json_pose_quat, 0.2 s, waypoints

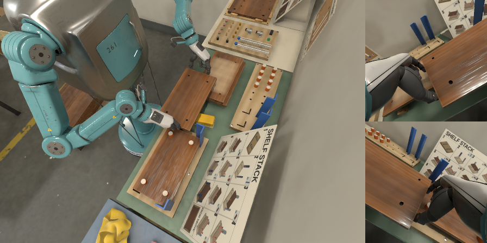R 395 -148 111, 1 24 -97, 100 -1 1, 47, tips 13 5 124, 15 89 125, 6 44 74. L 396 163 112, 0 -23 -97, -100 -1 0, 46, tips 13 -5 124, 15 -89 125, 6 -43 74. Base. Camera 634 -410 808, -25 38 -89, 90 44 -6
{"right": {"position": [0.395, -0.148, 0.111], "rotation": [0.081, -0.704, -0.700, -0.086], "gripper": 0.047, "thumb": [0.013, 0.005, 0.124], "index": [0.015, 0.089, 0.125], "middle": [0.006, 0.044, 0.074]}, "left": {"position": [0.396, 0.163, 0.112], "rotation": [0.081, 0.704, -0.701, 0.083], "gripper": 0.046, "thumb": [0.013, -0.005, 0.124], "index": [0.015, -0.089, 0.125], "middle": [0.006, -0.043, 0.074]}, "base": [0.000, 0.000, 0.000]}

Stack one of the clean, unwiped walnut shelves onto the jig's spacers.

{"right": {"position": [0.394, -0.142, 0.113], "rotation": [0.085, -0.700, -0.704, -0.091], "gripper": 0.045, "thumb": [0.018, 0.005, 0.124], "index": [0.019, 0.087, 0.125]}, "left": {"position": [0.395, 0.157, 0.115], "rotation": [0.086, 0.699, -0.704, 0.088], "gripper": 0.045, "thumb": [0.019, -0.007, 0.124], "index": [0.019, -0.088, 0.125], "middle": [0.006, -0.044, 0.074]}, "base": [0.000, -0.009, 0.000]}
